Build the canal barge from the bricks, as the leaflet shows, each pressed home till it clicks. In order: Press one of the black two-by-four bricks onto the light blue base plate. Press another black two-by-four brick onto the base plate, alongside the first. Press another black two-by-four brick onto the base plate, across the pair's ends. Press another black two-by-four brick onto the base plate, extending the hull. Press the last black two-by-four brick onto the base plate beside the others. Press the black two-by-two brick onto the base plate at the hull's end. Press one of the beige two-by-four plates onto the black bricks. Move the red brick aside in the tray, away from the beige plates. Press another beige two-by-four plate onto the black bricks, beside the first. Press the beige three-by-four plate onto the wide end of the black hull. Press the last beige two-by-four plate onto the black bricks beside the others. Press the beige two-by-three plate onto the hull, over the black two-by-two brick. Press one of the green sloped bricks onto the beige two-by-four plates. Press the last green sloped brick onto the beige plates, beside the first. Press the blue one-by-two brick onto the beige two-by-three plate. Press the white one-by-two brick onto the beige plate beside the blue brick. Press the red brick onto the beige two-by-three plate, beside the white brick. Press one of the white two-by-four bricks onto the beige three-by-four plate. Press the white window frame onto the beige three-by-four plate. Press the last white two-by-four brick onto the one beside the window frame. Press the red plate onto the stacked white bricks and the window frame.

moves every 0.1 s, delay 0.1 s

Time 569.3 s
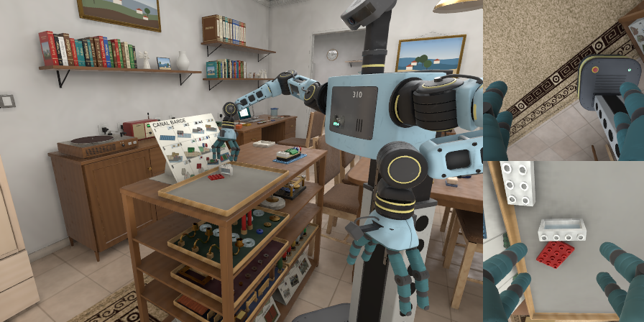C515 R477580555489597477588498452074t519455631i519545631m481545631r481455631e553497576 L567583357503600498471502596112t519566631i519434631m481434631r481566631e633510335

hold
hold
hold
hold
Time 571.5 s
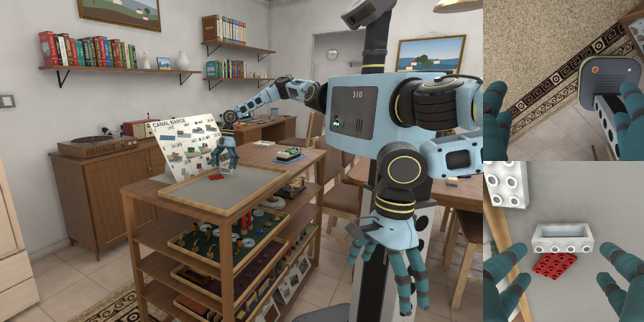C515 R477589554488597477588499452074t519455631i519545631m481545631r481455631e550502576 L567583357503600498471502596112t519566631i519434631m481434631r481566631e633510335

R499513498
R499509498
R499506498
hold
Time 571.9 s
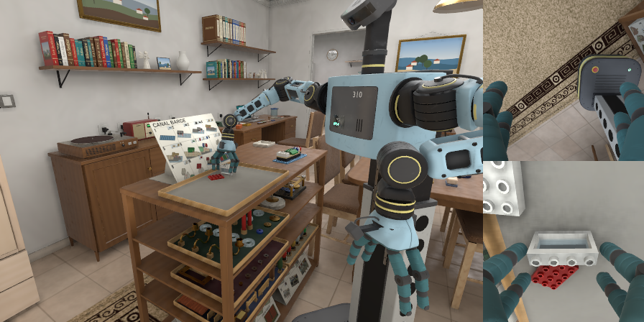C515 R477593554488597477588500452074t519455631i519545631m481545631r481455631e549504576 L567583357503600498471502596112t519566631i519434631m481434631r481566631e633510335

hold
hold
hold
Rt500511500i500489500m500489500r500511500
hold
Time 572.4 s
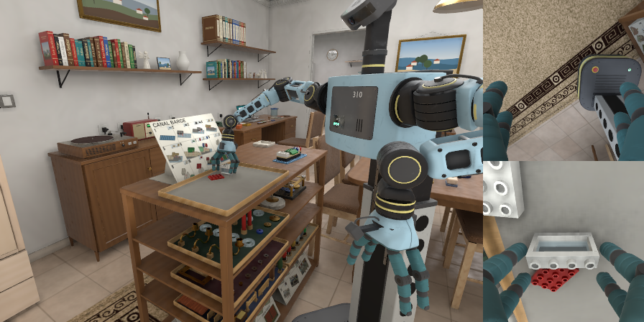C515 R477594554488597477588500452074t519455631i519545631m481545631r481455631e549504576 L567583357503600498471502596112t519566631i519434631m481434631r481566631e633510335

Rt500505500i500495500m500495500r500505500
Rt500505499i500490499m500491499r500510499
Rt500514497i500476495m500478495r500522495
Rt500523494i500464490m500467490r500534490
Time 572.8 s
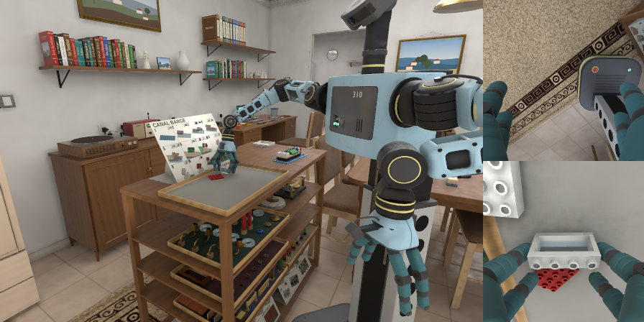C515 R477594554488597477588500452060t519463631i519538631m481535631r481466631e549504576 L567583357503600498471502596112t519566631i519434631m481434631r481566631e633510335

Rt500519496i500469492m500477493r500523493
Rt500519497i500471494m500491498r500509498
Rt500515498i500478496m500507503r500493503
Rt500511499i500483498m500513505r500487505
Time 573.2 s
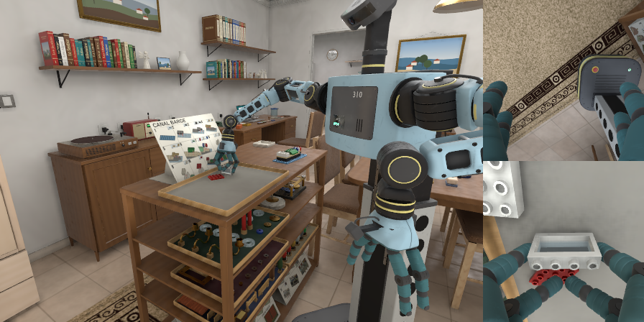C515 R477594554488597477588500452057t519464630i519538631m481510625r481491625e549504576 L567583357503600498471502596112t519566631i519434631m481434631r481566631e633510335

Rt500509499i500486498m500514504r500486504
Rt500507500i500488499m500512503r500488503
Rt500506500i500490499m500509502r500490502
R499500498t500505500i500492499m500508501r500492501
